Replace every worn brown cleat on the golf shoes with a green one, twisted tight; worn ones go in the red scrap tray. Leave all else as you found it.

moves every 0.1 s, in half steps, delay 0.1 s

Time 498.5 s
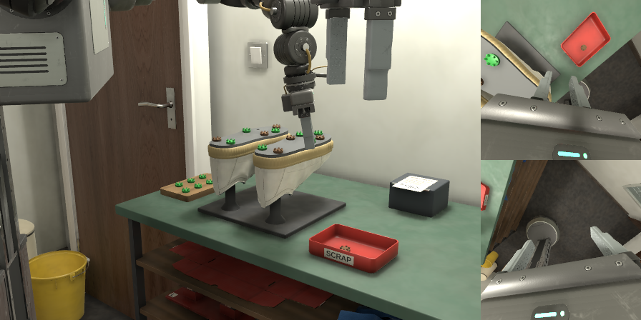C515 R530521390500600500514500401110e480420363 L537571541516599497487499401034e498481592

L435464595501510504500
L436472597501508504500
L434482599503508505500
L434490599503510505500
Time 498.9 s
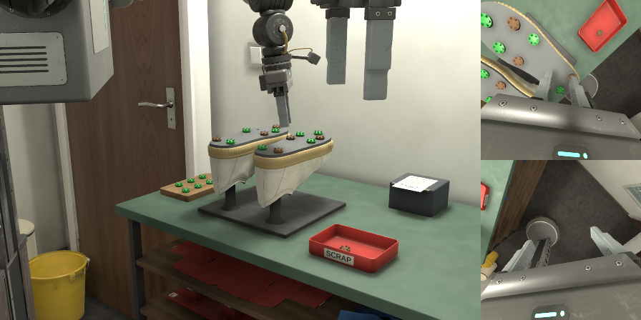C515 R530521390500600500514500401110e480420363 L524563559514599497480500402034e484475609

L434498599503510505500e413494567
L436506597501508504500
L434512597501508504500
L434518597503510505500
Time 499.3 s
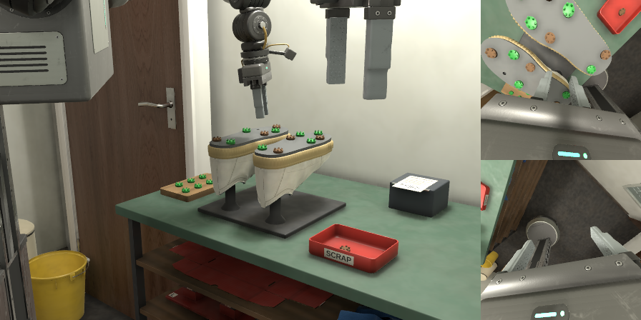C515 R530521390500600500514500401110e481420363 L511562579511599497474500403034e466474623

L436524597503510505500
L437530596503510505500
L437536594501508502500
L438540592501508502500
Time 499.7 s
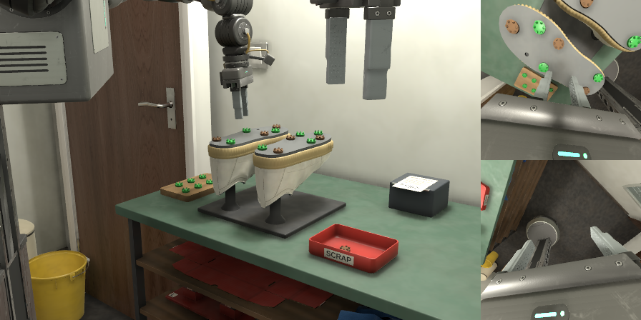C515 R530521390500600500514500401110e481420363 L498567598508600498467501406034e447479633

L440546590503508503500
L441552588503510505500
L443558587503510505500
L446564583501510502500
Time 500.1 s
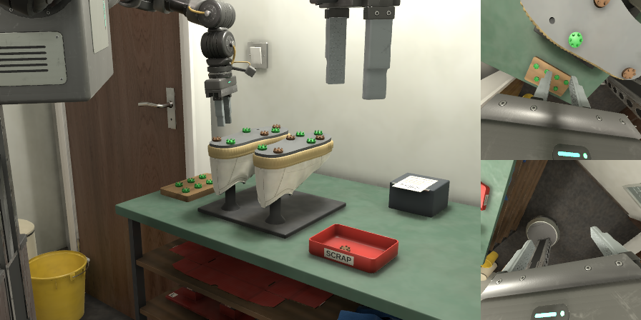C515 R530520390500600500514500401110e481420363 L486576616505600499461501408034e431484637

L447570580501508502500
L450576576501508502500
L454580569501510502500
L458588562503510503500
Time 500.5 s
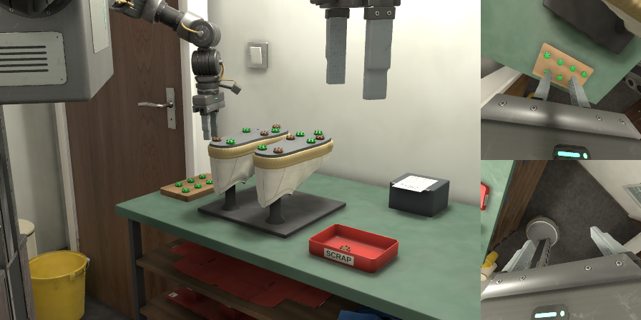C515 R530520390500600500514500401110e481420363 L476590632503600499456500410034e423488638

L467590549503508503500
L476586539501508502500
L486566523501508502500
L493544511
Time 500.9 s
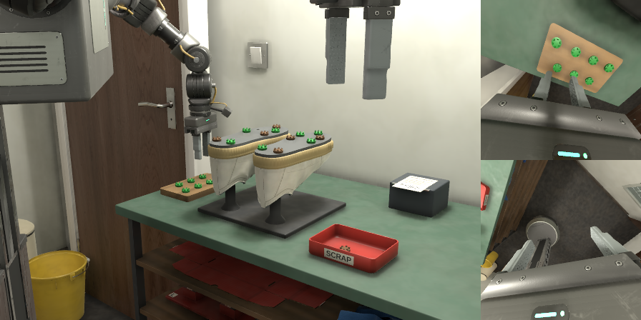C515 R530521390500600500514500401110e480420363 L468608643500600500450500413034e426493637

L498522501
hold
L500500500500500500500
hold
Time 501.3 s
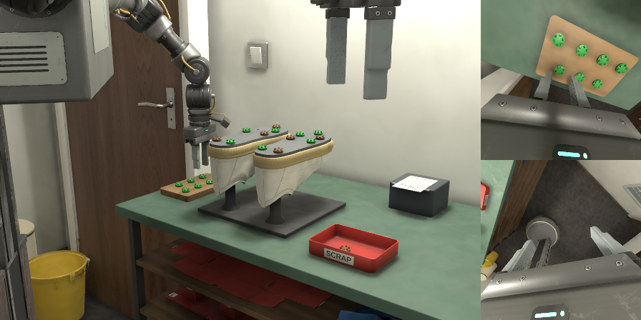C515 R530521390500600500514500401110e481420363 L468614644499600500448500414034e429496636

L500500500
hold
hold
hold
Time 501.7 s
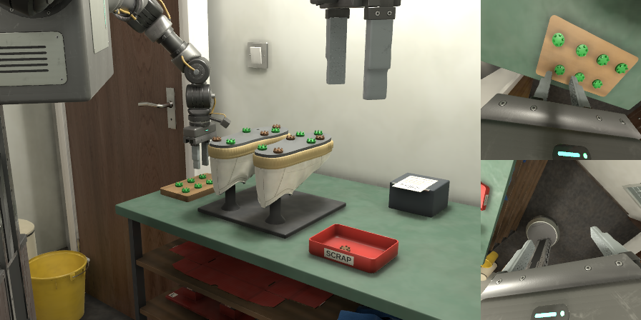C515 R530521390500600500514500401110e481420363 L468614644499600500448500414034e430496636

L502516500
L504534501
L504542501
L504538501
L502526500
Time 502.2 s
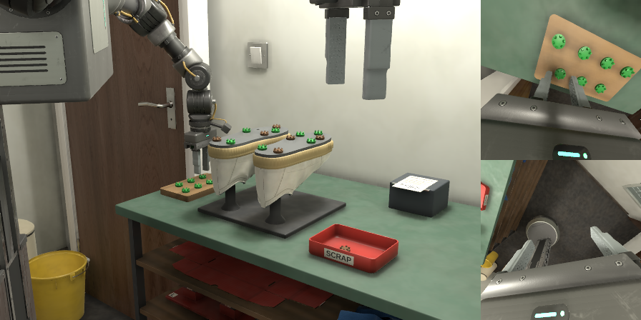C515 R530521390500600500514500401110e481420363 L468619645499600500448500414034e433499635

L500514500
hold
hold
hold
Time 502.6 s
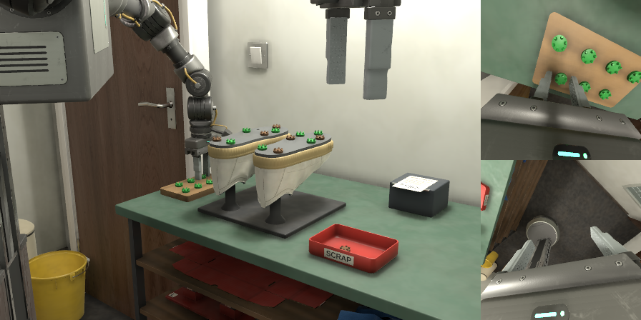C515 R530521390500600500514500401110e481420363 L468623645499600500448500414034e435502635

L500500500500500500466
hold
hold
hold
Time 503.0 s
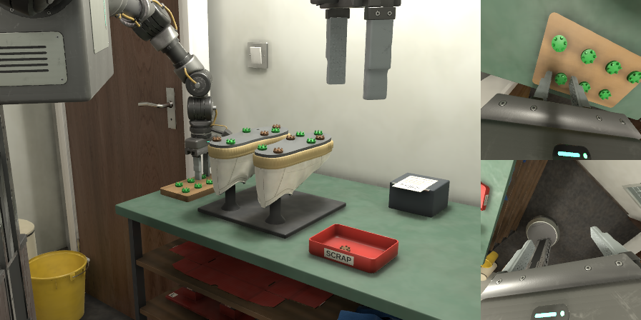C515 R530521390500600500514500401110e481420363 L468623645499600500448500414027e435501635

hold
hold
L500490500
L500472498
L505448495
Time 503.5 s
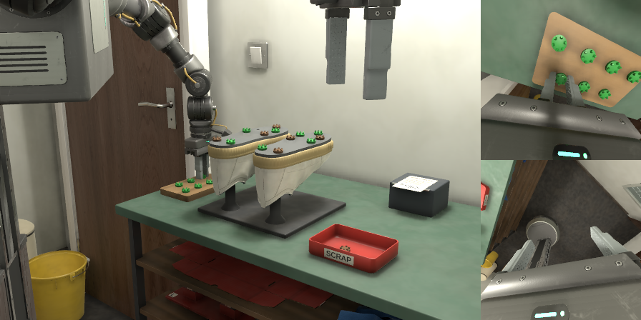C515 R530521390500600500514500401110e481420363 L468622645499600500448500414021e435501635

L510422492500498500500
L523408483
L533402475500498500500
L545404468
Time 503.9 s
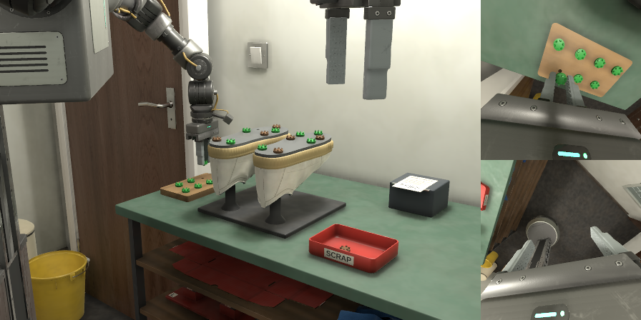C515 R530521390500600500514500401110e481420363 L470609643500600500449500414021e428494637

L552410464500498502500
L558416457
L563422454500498502500
L566426451e553474495
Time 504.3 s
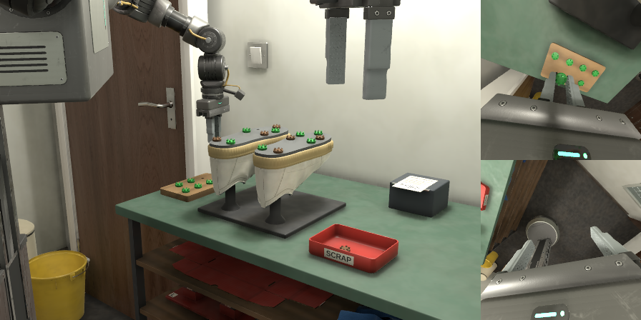C515 R530521390500600500514500401110e481420363 L480590636500600500450500413020e428489637

L571428448
L573434446500498500500
L576442443
L574454444e577470474
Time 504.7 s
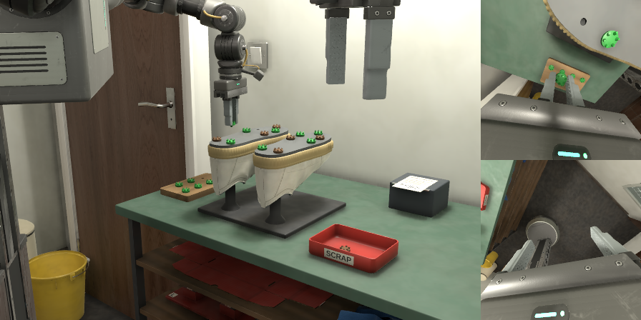C515 R530521390500600500514500401110e481420363 L494576626500600500451500413021e439484635

L571468448500498502500e577466474
L558480457e564472475
L541490469500498500500e547480479
L523496483e523490489
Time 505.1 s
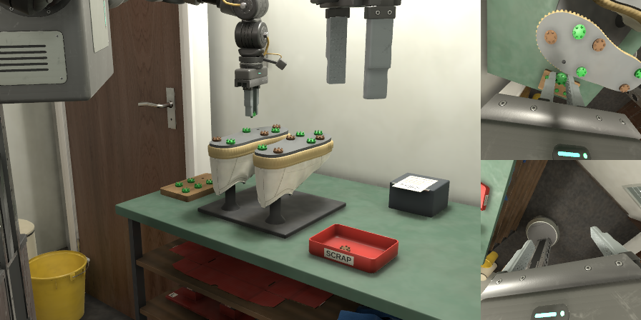C515 R530520390500600500514500401110e481419363 L508569616499600500452500412021e454478630

Le510492494
hold
hold
hold
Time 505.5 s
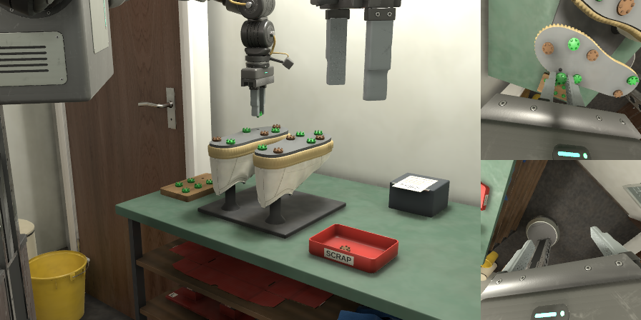C515 R530521390500600500514500401110e480420363 L511568613499600500452500412021e457477628

hold
L500518500
L500534502
L500540502
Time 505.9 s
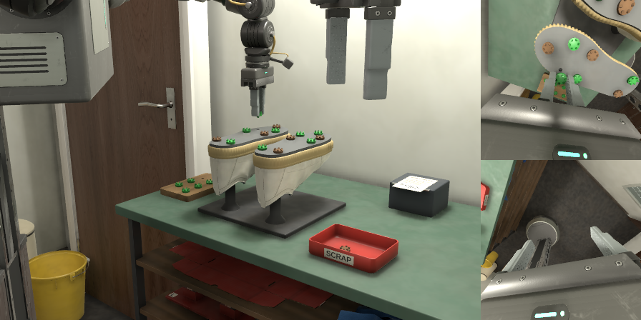C515 R530521390500600500514500401110e480420363 L511569613499600500452500412021e457477628

L500536502
L500526500
L500518498
L500510498
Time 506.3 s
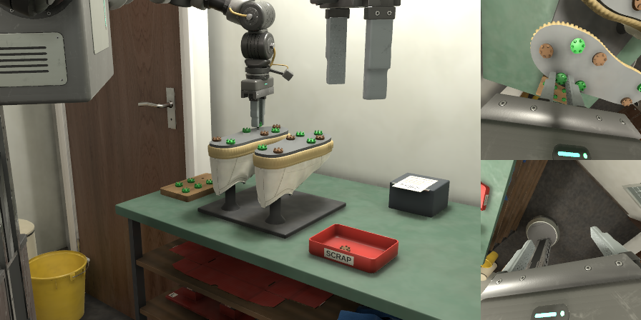C515 R530521390500600500514500401110e480420363 L511576614499600500452500412021e459481628

L500506500500502500500
L500504500500516500500
L500504500500536500500
L500504500500572500500
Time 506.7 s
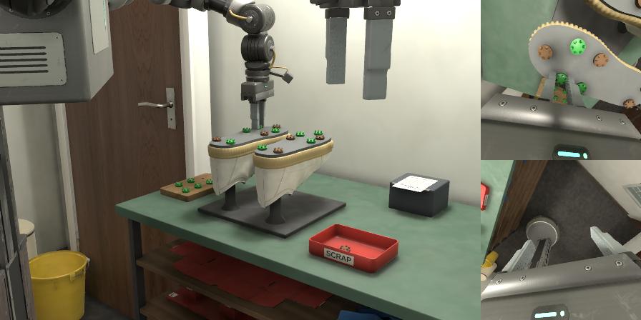C515 R530521390500600500514500401110e480420363 L511578614500600500449500414021e459481628

L500504500500600500500e505486497
L500504500500616500500
L500502500500620500500
L500502500500620502500
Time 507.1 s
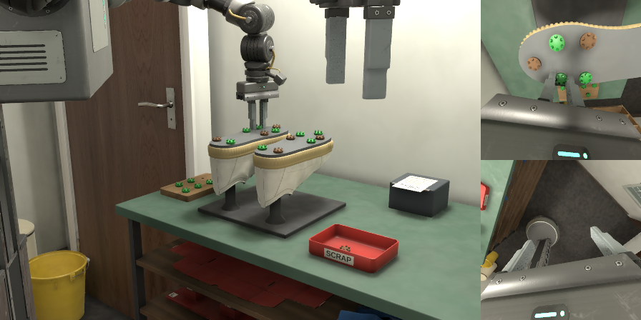C515 R530520390500600500514500401110e481419363 L511578614500600501409500459021e460479627

L500502500500622502500e502502499
L500502500500622502500
L500502500500620500500
L500502500500620500500e500500500
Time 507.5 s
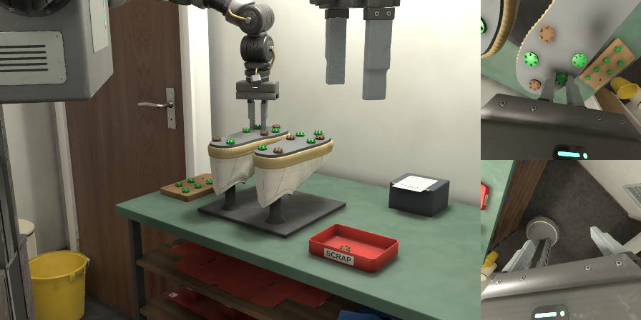C515 R530521390500600500514500401110e481420363 L511578614500600500408500539021e460479627

L500502500500620500500
L500500500500620500500e498506501
L500500500500620500500
L500500500500620500500
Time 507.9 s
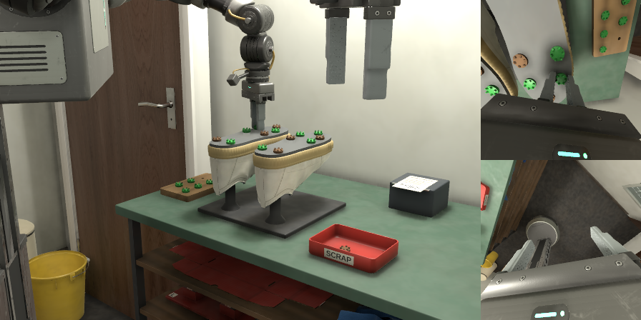C515 R530521390500600500514500401110e481420363 L511578614500600500467500594021e459479627

L500500500500616500500
L502500500500590500500e500506500
L502500500498562500500
L502500500500548500500
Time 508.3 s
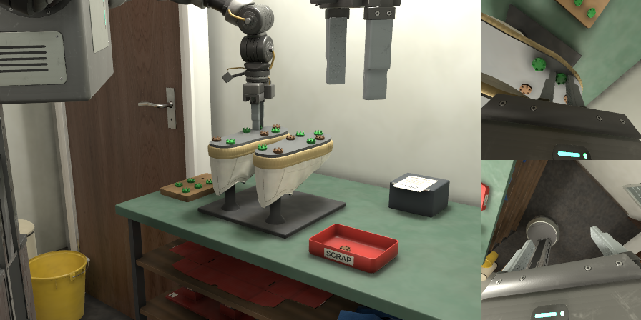C515 R530521390500600500514500401110e481420363 L511578614500600500540500592021e460479627

L502500500500544500500
L500500500500540500500
L500498500500532500500
L500496502500520500500
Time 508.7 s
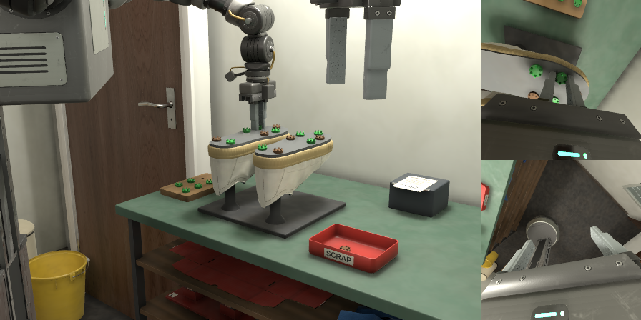C515 R530521390500600500514500401110e480420363 L511578613500600500565500576021e459479627

L500494502
hold
hold
L500494502500500500515
L500494502500500500513
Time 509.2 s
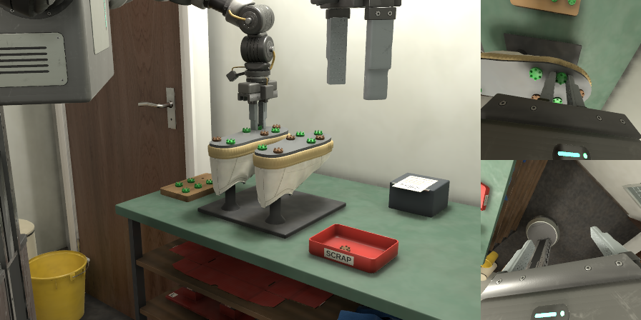C515 R530521390500600500514500401110e480420363 L511578613500600499572500570021e459479628

hold
hold
hold
L500498500
L500492498
